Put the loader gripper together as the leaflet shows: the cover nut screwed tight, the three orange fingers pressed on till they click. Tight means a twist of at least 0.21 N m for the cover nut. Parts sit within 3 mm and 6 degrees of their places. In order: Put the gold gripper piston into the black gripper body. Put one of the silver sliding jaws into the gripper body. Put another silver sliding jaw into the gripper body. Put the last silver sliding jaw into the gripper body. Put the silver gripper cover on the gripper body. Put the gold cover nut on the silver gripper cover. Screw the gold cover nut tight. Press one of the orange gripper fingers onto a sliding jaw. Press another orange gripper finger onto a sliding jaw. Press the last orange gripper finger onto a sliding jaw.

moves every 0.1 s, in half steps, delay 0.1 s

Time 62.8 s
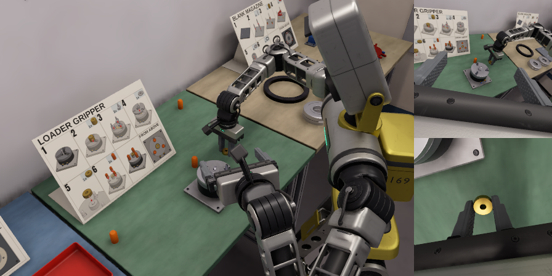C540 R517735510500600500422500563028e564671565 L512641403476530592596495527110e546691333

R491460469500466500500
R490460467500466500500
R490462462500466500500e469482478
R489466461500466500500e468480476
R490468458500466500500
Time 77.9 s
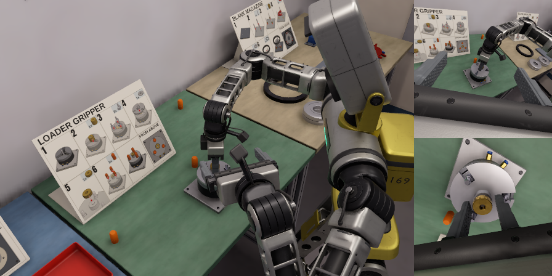C540 R506720476500600500510500401039e538664541 L512641403476530592596495527110e546691333

R500500500502396499500
R500500500502402499500
R500500500500438500500
hold
hold
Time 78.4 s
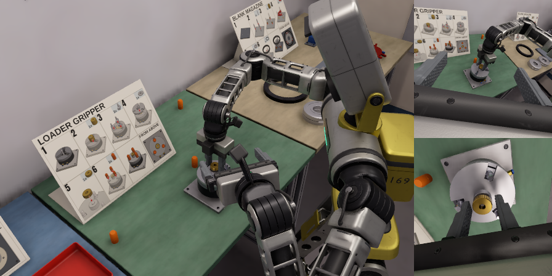C540 R506720476500600500577500436039e538665541 L512641403476530592596495527110e546691333

R500500500500500500461
hold
hold
hold
R502500499500508500500
R502500499500544500500
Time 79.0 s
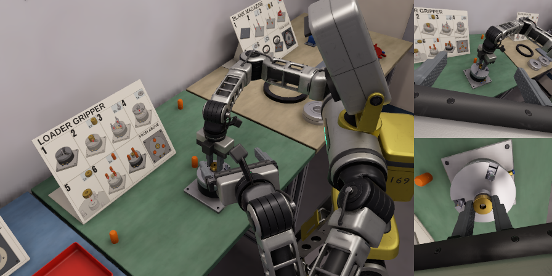C540 R506720476500600500577500436028e538665541 L512641403476530592596495527110e546691333

R502500499500584500500e498494501
R502500499500604500500
R502500499500606500500
R502500499500606500500
R502500499500608500500
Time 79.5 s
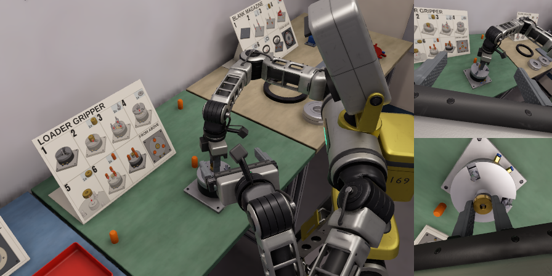C540 R506720476500600500515500401028e538664541 L512641403476530592596495527110e546691333

R502500499498608501500
R502500499498606501500
R502500499500606500500e498496501
R502500499500608500500
R502500499498608501500
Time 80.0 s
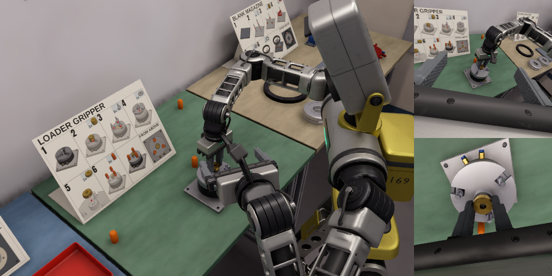C540 R506720476500600500424500435028e538664541 L512641403476530592596495527110e546691333

R501500497498606501500
R501500497500606500500
R501500497498606501500
R501500497498606501500
R501500497500606500500e498494501
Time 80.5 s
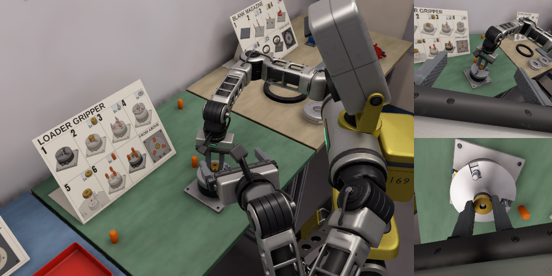C540 R506720476500600500408500539028e538665541 L512641403476530592596495527110e546691333

R501500497500606500500
R501500497498608501500
R501500497498608501500
R499500498500606500500
R499500498500606500500
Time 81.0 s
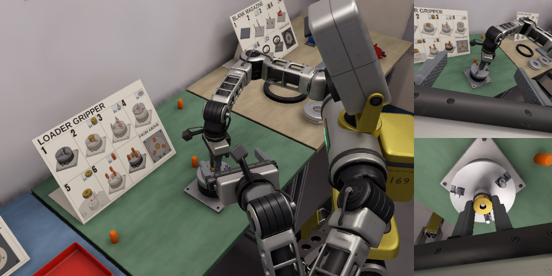C540 R506720476500600500475500597028e538664541 L512641403476530592596495527110e546691333

R499500498500606500500
R500500500500606500500
R500500500500606500500
R500500500500606500500e500496500
R500500500500606500500
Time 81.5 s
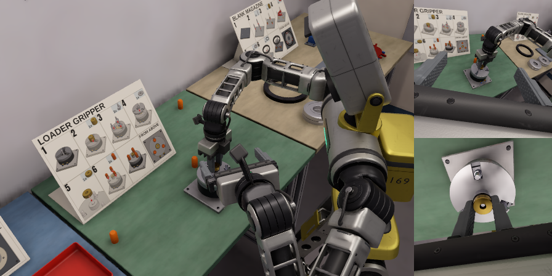C540 R506720476500600500569500573028e538665541 L512641403476530592596495527110e546691333

R500500500500606500500
R500500500500598500500
R500500500500562500500
hold
hold
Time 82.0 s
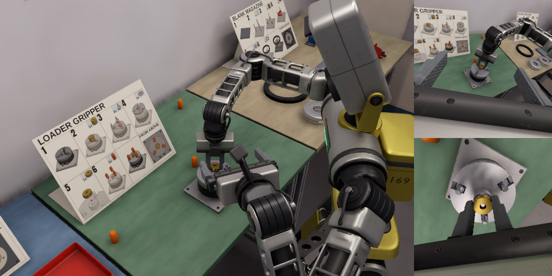C540 R506720476500600500600500495028e538665541 L512641403476530592596495527110e547691333

hold
R500500500500500500511
hold
hold
hold
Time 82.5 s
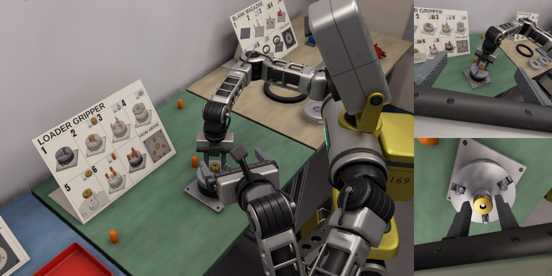C540 R506720476500600500600500494039e538665541 L512641403476530592596495527110e546691333

R500500500500476500500
R500500500500434500500
R500500500500404500500
R500500500500396500500
R500500500500394500500
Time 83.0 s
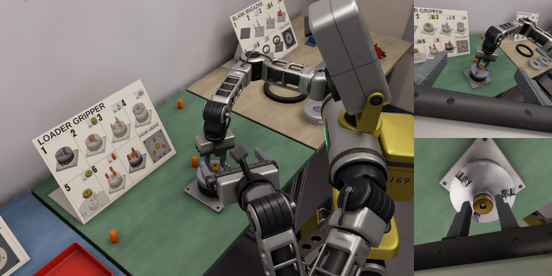C540 R506720476500600500589500545039e538665541 L512641403476530592596495527110e547691333

R500500500500394500500e498490501
R500500500500394500500
R500500500501394502500
R502500499500394500500
R502500499500394500500
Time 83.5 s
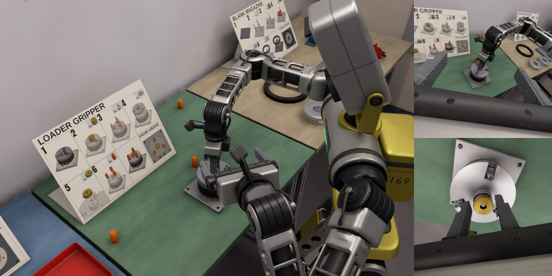C540 R506720476500600500499500600039e538664541 L512641403476530592596495527110e546691333

R500500500500394500500
R500500500500394500500
R498500501500394500500
R500500500500394500500
R500500500500394500500
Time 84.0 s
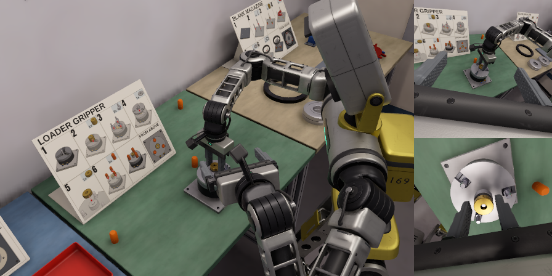C540 R506720476500600500421500561039e538665541 L512641403476530592596495527110e546691333

R500500500500394500500
R500500500500394500500
R500500500500394500500e498492501
R500500500500394500500
R500500500500394500500
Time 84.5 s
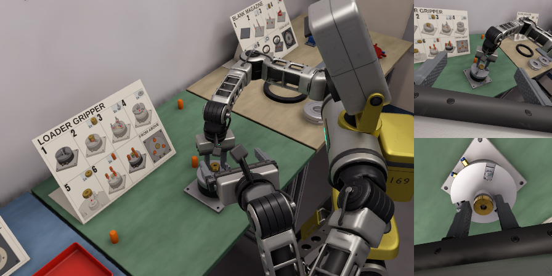C540 R506720476500600500406500465039e538664541 L512641403476530592596495527110e546691333

R500500500500394500500
R500500500500394500500
R500500500500394500500
R500500500501394502500
R500500500501396502500
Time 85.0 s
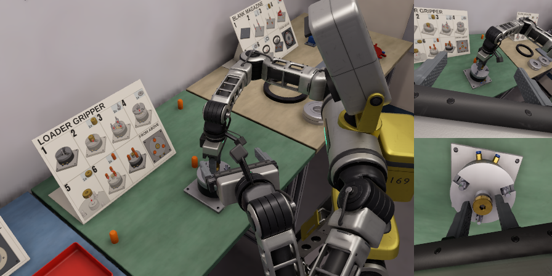C540 R506720476500600500480500402039e538664541 L512641403476530592596495527110e546691333

R500500500502396499500
R498500501502394499500
R500500500500394500500
R500500500500418500500e501494502
R500500500500460500500
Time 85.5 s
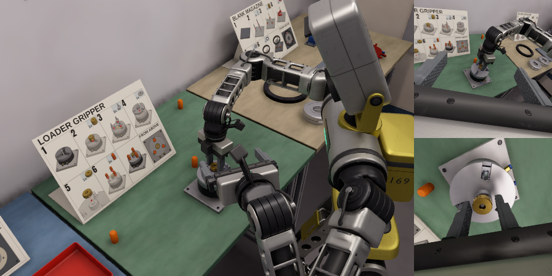C540 R506720476500600500574500433039e538664541 L512641403476530592596495527110e546691333

hold
hold
R500500500500502500461
hold
hold
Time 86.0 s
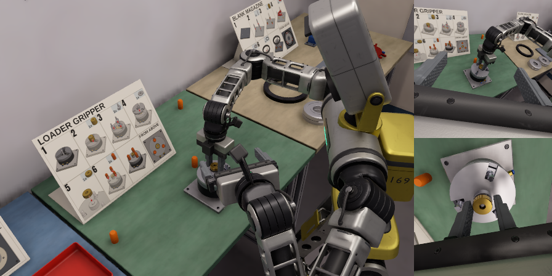C540 R506720476500600500577500436028e538664541 L512641403476530592596495527110e547691333

hold
R502500499500524500500
R502500499500566500500
R502500499500596500500
R502500499500606500500
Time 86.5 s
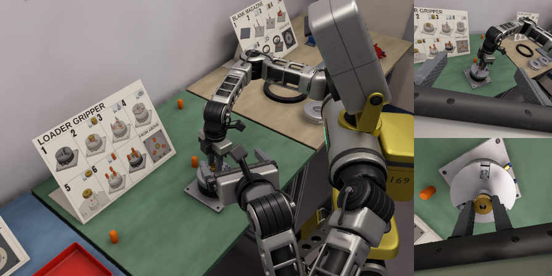C540 R506720476500600500543500410028e538664541 L512641403476530592596495527110e547691333

R502500499500606500500
R502500499500606500500
R502500499500606500500e498494501
R502500499498606501500
R502500499498608501500
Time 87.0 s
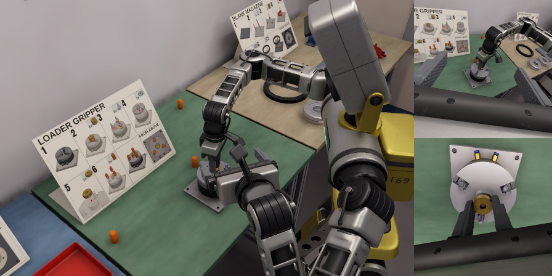C540 R506720476500600500456500410028e538664541 L512641403476530592596495527110e547691333

R502500499498608501500
R502500499498606501500
R501500497498606501500
R501500497498606501500
R501500497498606501500
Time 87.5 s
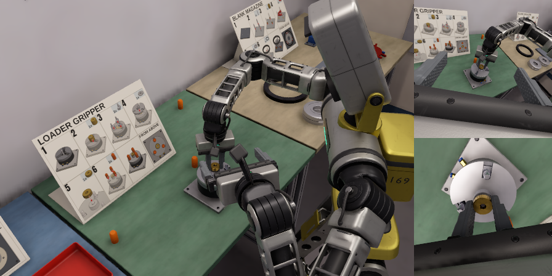C540 R506720476501600501400501490028e538665541 L512641403476530592596495527110e546691333

R501500497498608501500e500498500
R501500497498608501500
R501500497499606503500
R501500497499606503500
R501500497498606501500
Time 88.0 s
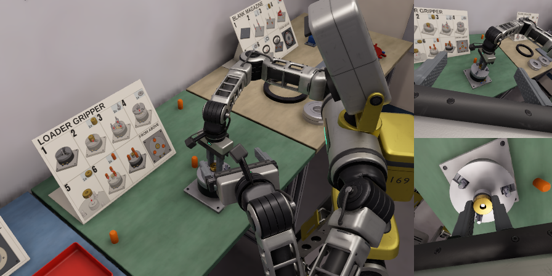C540 R506720476500600500439500579028e538665541 L512641403476530592596495527110e546691333

R499500498500608500500
R499500498500608500500e498492501
R499500498500606500500
R499500498500606500500
R500500500500606500500
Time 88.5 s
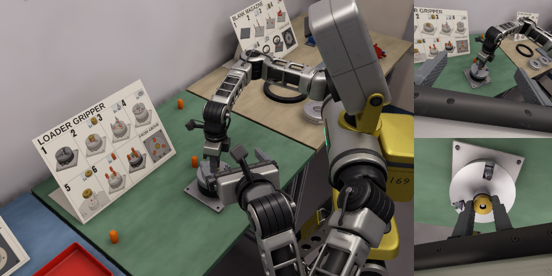C540 R506720476500600500544500590028e538664541 L512641403476530592596495527110e546691333

R500500500500606500500
R500500500500606500500
R500500500500606500500
R500500500500606500500
R500500500500582500500
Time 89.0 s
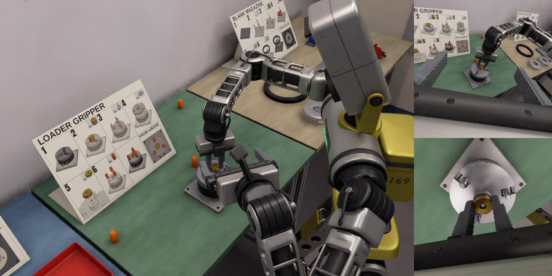C540 R506720476500600500598500520028e538665541 L512641403476530592596495527110e546691333

R500500500500540500500
hold
hold
R500500500500500500511
hold
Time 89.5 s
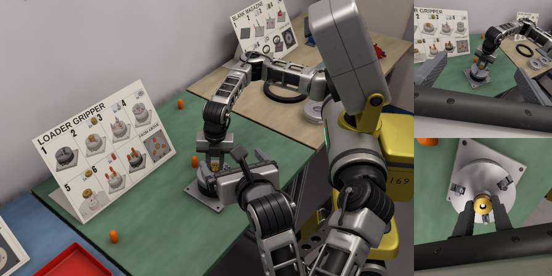C540 R506720476500600500600500493028e538665541 L512641403476530592596495527110e546691333

hold
hold
R500500500501492502500
R500500500501454502500
R502500499500416500500
R500500500499398498500
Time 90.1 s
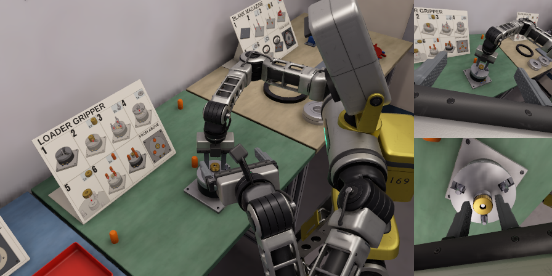C540 R506720476500600500600500508039e538665541 L512641403476530592596495527110e546691333

R500500500500394500500
R500500500500394500500
R500500500500394500500e500492500
R500500500500394500500
R500500500500394500500
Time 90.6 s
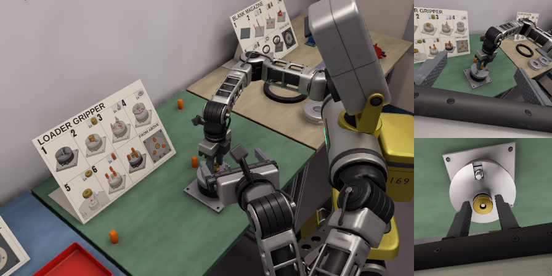C540 R506720476500600500548500588039e538665541 L512641403476530592596495527110e546691333

R500500500500394500500
R500500500501394502500
R500500500501394502500
R500500500500394500500
R500500500500394500500
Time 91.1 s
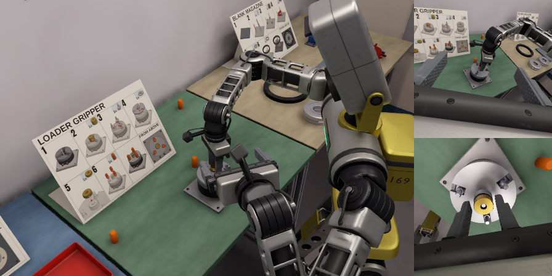C540 R506720476500600500451500587039e538665541 L512641403476530592596495527110e547691333

R500500500500394500500
R500500500502394499500
R500500500502394499500
R500500500500394500500
R500500500500394500500e499492503
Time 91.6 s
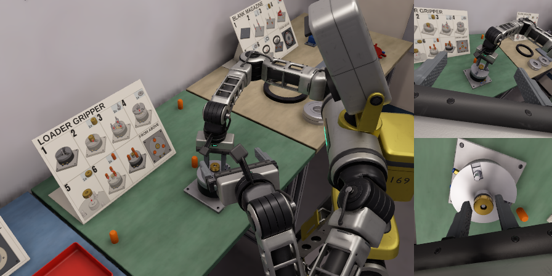C540 R506720476500600500400500505039e538665541 L512641403476530592596495527110e547691333

R500500500500394500500
R500500500500394500500
R500500500500396500500
R500500500500394500500
R500500500500394500500
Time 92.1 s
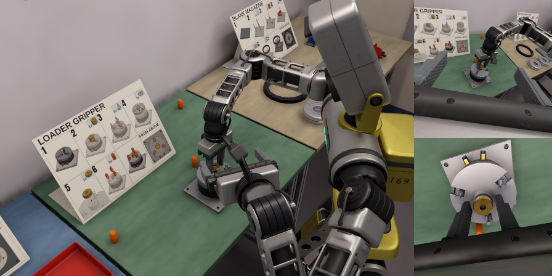C540 R506720476500600500442500418039e538664541 L512641403476530592596495527110e546691333

R500500500502394499500
R500500500502394499500
R500500500500394500500
R500500500500394500500
R500500500500402500500
